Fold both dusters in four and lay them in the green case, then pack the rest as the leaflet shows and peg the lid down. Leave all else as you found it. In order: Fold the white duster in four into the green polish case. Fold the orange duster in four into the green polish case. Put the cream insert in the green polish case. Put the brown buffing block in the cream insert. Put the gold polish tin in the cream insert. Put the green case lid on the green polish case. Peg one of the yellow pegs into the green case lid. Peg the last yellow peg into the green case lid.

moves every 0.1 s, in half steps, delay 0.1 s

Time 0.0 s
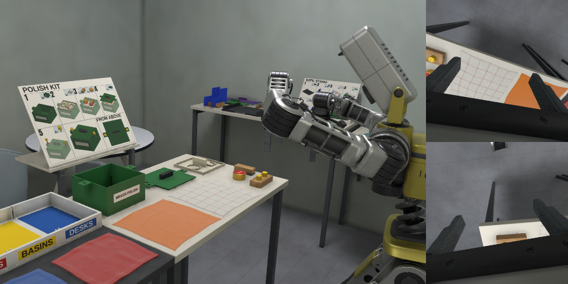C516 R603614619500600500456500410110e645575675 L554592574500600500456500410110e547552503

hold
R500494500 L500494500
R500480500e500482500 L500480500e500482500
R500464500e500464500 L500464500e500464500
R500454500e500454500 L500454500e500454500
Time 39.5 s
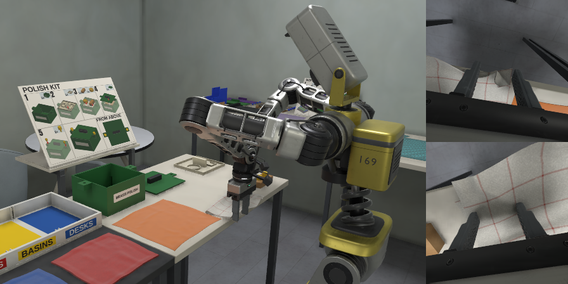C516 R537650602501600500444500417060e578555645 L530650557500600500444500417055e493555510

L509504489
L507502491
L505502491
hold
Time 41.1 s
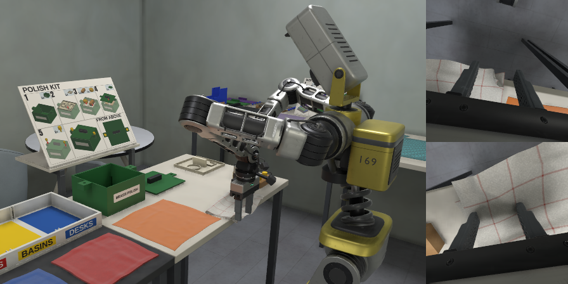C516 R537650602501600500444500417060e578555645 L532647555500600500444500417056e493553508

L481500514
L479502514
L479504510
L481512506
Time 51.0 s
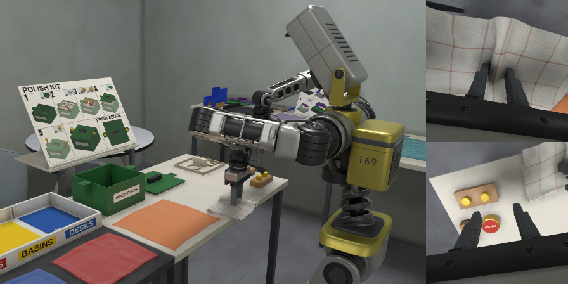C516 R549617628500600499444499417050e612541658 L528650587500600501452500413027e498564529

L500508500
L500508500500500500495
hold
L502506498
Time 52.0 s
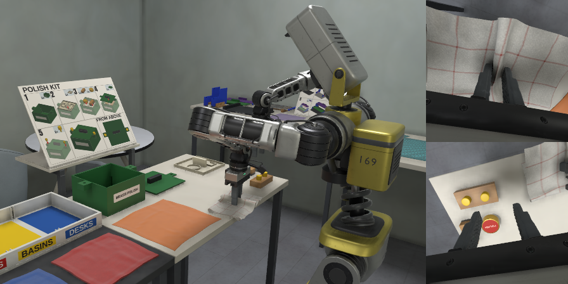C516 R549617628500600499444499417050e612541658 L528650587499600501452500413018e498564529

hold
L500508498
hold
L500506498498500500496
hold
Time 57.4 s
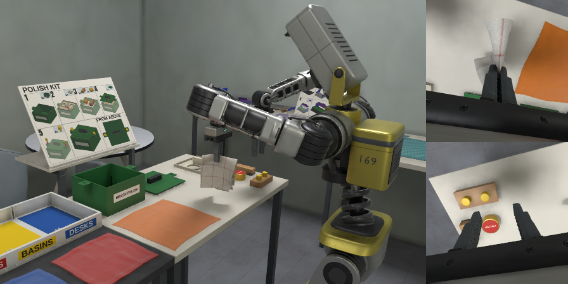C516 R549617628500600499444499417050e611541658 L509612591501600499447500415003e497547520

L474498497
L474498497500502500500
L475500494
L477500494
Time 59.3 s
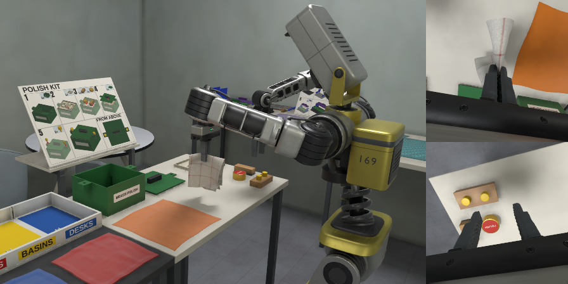C516 R549617628500600499444499417050e611541658 L498612589501600499444500417003e496549518

L495470490
L492458485
L490452483500500502500
L488450481
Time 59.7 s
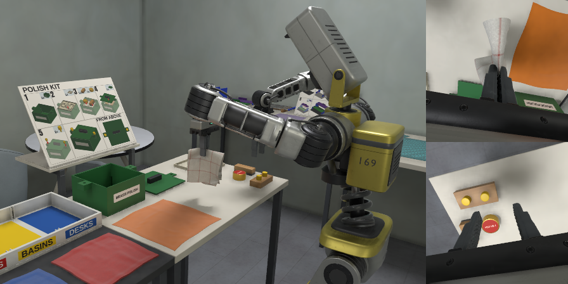C516 R549617628500600499444499417050e612542658 L497604586500600500444500417003e496546514

L490452481
L492458485
L493466489
L495482492
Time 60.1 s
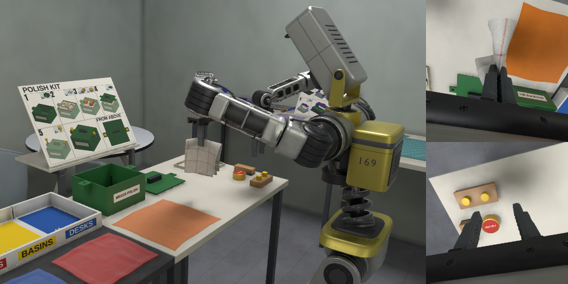C516 R549617628500600499444499417050e612542658 L495595583500600500444500417003e497543512

hold
hold
hold
hold
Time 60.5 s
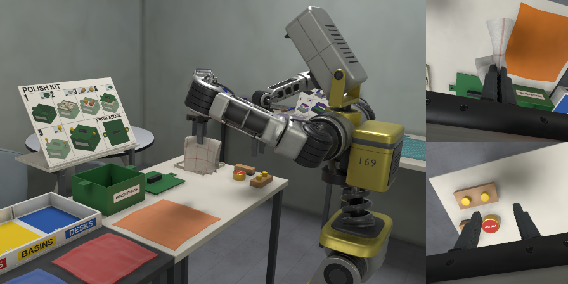C516 R549617628500600499444499417050e612542658 L494594583500600500444500417003e497542511

hold
B500500505
B500500513
L500500500 B500500523
B500500532
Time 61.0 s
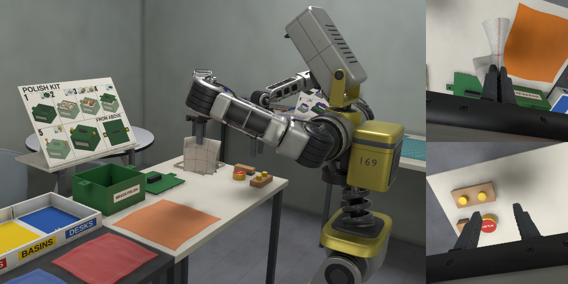C516 R547617627500600499446499416050e610542659 L493594580500600500446500416003e497542509

R500500498 L500500498 B500500540
B500500548
R498500498 B500500555
B500500562
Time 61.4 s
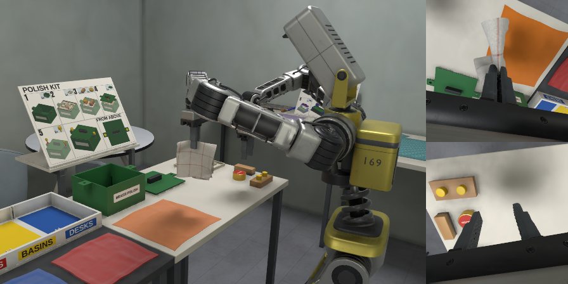C516 R536617618500600499458499409050e596542658 L489594565500600500457500410003e501542497

B500500568
L500500498 B500500573
B500500576
B500500580
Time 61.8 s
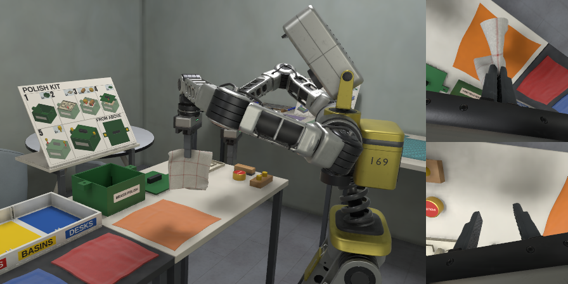C516 R521617602500600499477499403050e572542653 L486594540500600500476500403003e511542476

B500500582
R500500498 L500500500500498500500 B500500584
B500500583
B500500583
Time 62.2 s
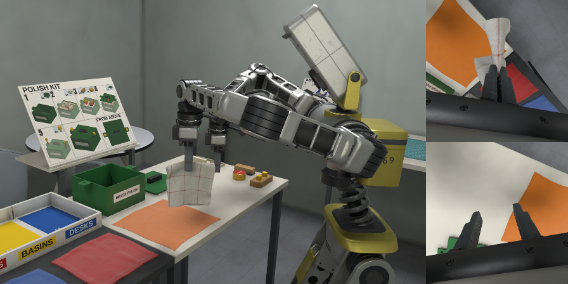C516 R508617579500600499501499400050e545542641 L489594510500600500502500400003e529543455

B500500581
B500500578
B500500574
R500500502 B500500569
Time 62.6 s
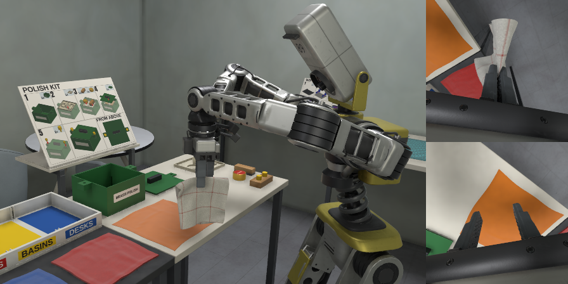C516 R501617554500600499525499403050e522542623 L498594483500600500525500403003e551543439

B500500564
B500500558
B500500551
B500500542
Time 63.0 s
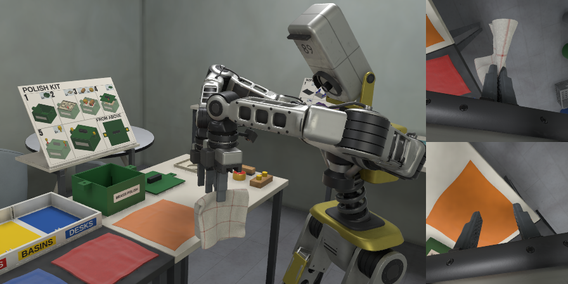C516 R499617534501600500542499409050e507542606 L510594464500600500543500410003e571543430

R500500502 B500500534
L498498502 B500500526
B500500517
R500500502 L498500502 B500500508
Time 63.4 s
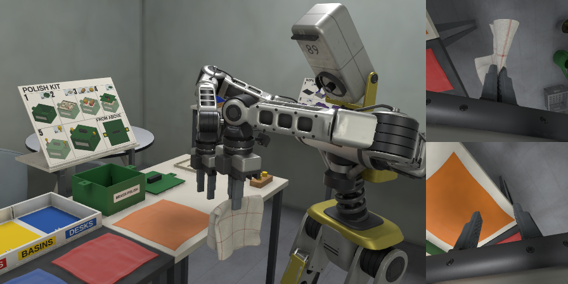C516 R500617524501600500551499414050e500542595 L517594455500600500551500414003e583543427

B507500502
B521500499
L496502498500502500500 B537500499
B548500500
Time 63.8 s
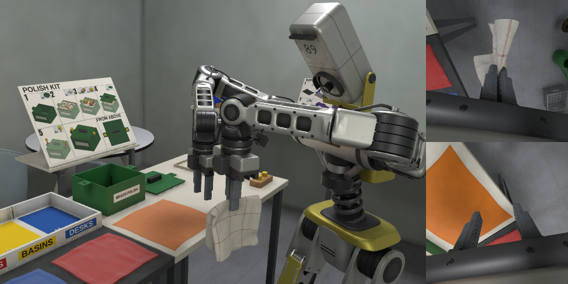C516 R496616521500600499551499414050e496542592 L514594453500600499551500414003e581542425

B550500500
B543500500
B528500500
R502498502 B511500499
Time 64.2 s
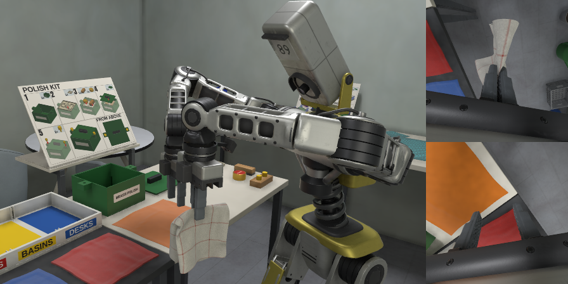C516 R478617511501600500551499414050e479542582 L496594442500600500551500414003e564543415

B500500495
B498500487
B499500478
B500500469
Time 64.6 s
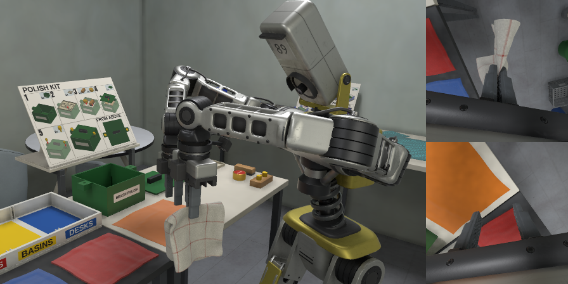C516 R478617513500600499549499413050e478542582 L493594444500600500548500412003e559543414

B500500460
B500500452
R500500502 L498500502 B500500445
B501500439
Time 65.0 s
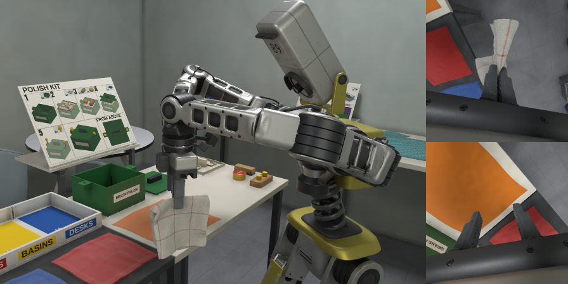C516 R477617527500600499538499407050e485542594 L484594456500600500537500407003e547543417

R500500502500502500500 B501500433
B500500427
B500500423
B500500420
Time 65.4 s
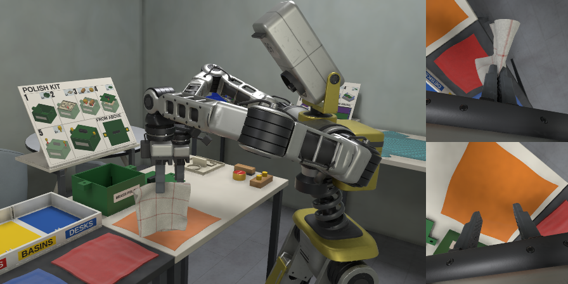C516 R480617549500600499517499402050e501542612 L472594478500600500518500402003e527543427

B500500418
B500500417
B500500417
B500500417
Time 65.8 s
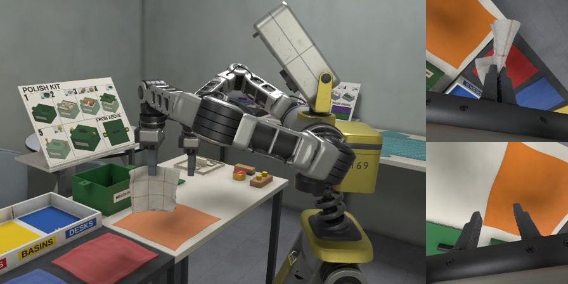C516 R489617573500600499493499400050e525542630 L464594507500600500493500400003e505543444

B500500418
B500500421
B500500425
B500500430
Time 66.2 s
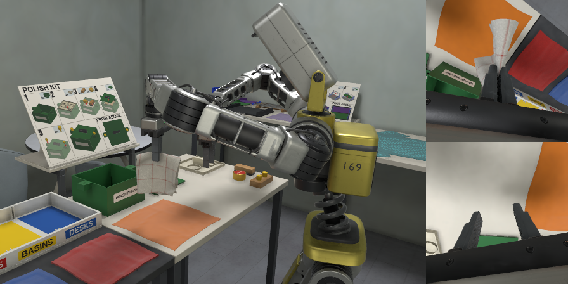C516 R504617595500600499469499405050e552542641 L464594536500600500470500405003e488543465

B500500436
B500500442
B500500448
B500500456
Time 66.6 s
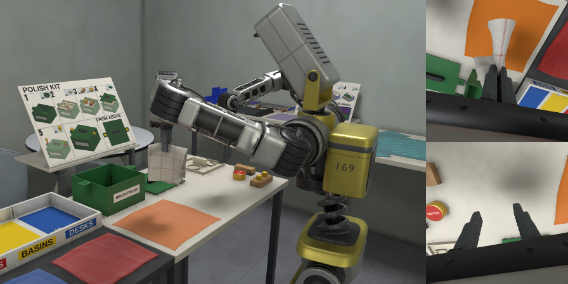C516 R518617608500600499452499412050e575542645 L468594558500600500452500412003e478543485

B500500464
L500500498 B500500473
B500500481
R498500498 B500500490
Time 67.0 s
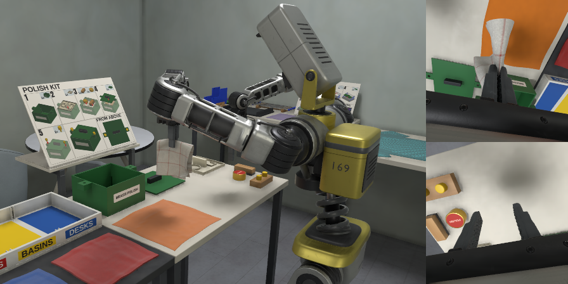C516 R527617615500600499444499417050e589542645 L472594570500600500444500417003e475543497

R498500498500498500500 L500500498 B505500497
B518500501
B534500501
B543500500
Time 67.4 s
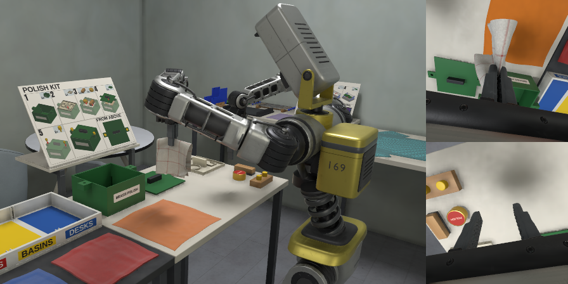C516 R524616617499600499444499417050e588542647 L469594572499600500443500418003e472543500

B543500500
B532500500
B515500500
hold
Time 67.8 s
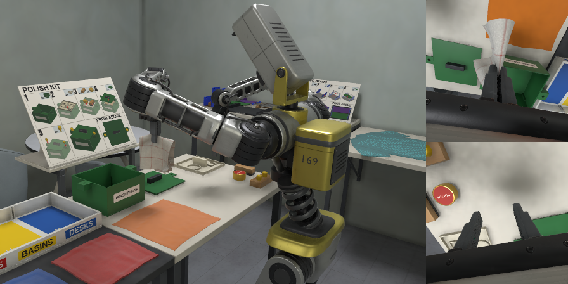C516 R510617627500600499444499417050e574542656 L455595582500600500443500418003e458543510

hold
hold
hold
L498500500
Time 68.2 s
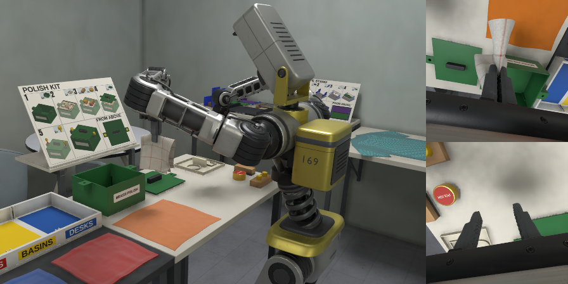C516 R511617626500600499444499417050e574542656 L456594582500600500443500418003e457543510

hold
hold
hold
hold
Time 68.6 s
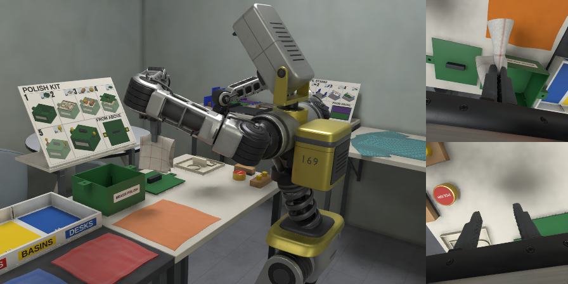C516 R511617626500600499444499417050e574542656 L456594582500600500443500418003e457543510

hold
hold
hold
hold
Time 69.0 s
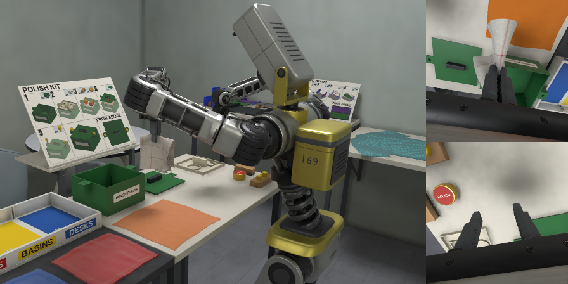C516 R511617626500600499444499417050e574542656 L456594582500600500443500418003e457543510

hold
hold
hold
hold
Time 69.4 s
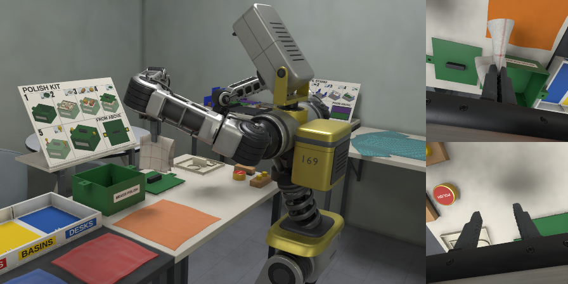C516 R511617626500600499444499417050e574542656 L456594582500600500443500418003e457543510

hold
hold
hold
hold
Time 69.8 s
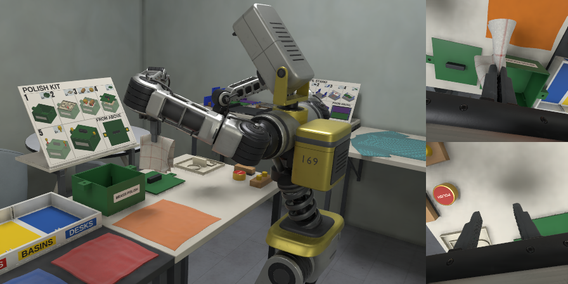C516 R511617626500600499444499417050e574542656 L456594582500600500443500418003e457543510

hold
hold
hold
hold
hold
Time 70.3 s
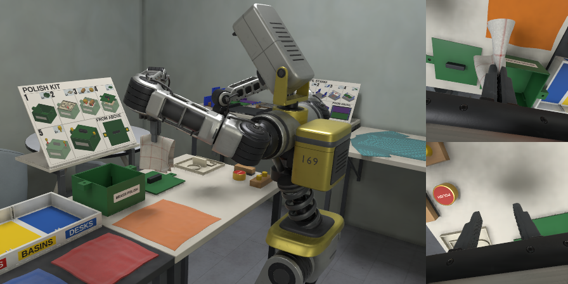C516 R511617626500600499444499417050e574542656 L456594582500600500443500418003e457543510

hold
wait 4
L492500501
L484500500
L478500498
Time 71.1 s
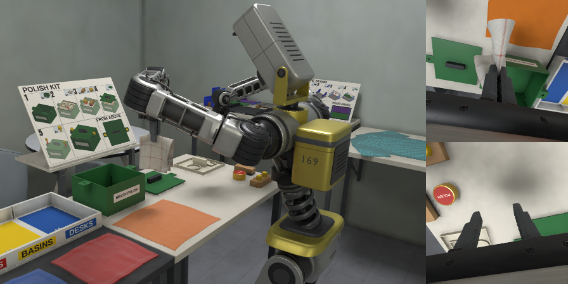C516 R511617626500600499444499417050e574542656 L455594582500600500443500418003e457543510

L476500498500500502500
L472500501
L470500501502500502500
L468500501502500502500
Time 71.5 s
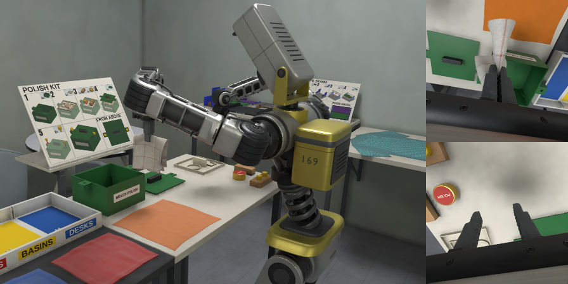C516 R511617626500600499444499417050e574542656 L449594582499600500443500418003e457543510

L466498499
L464498502500500502500
L462500504502500502500
L460500502502500504500
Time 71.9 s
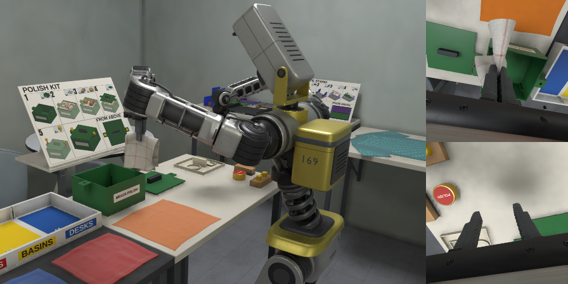C516 R511617626500600499444499417050e574542656 L442594582498600501443500418003e457544511

L458500502
L458500502
L458500502502500502500
L456500504
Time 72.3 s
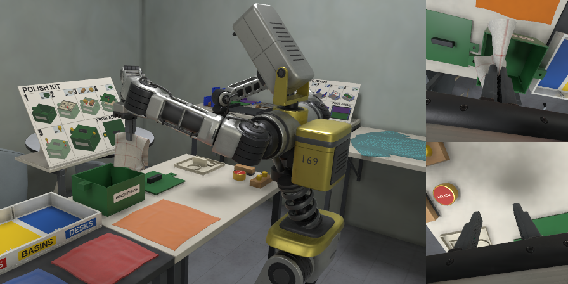C516 R511617626500600499444499417050e574542656 L433594583497600502443500418003e457546513

L452500507
L448506507
L448512507
L456516506
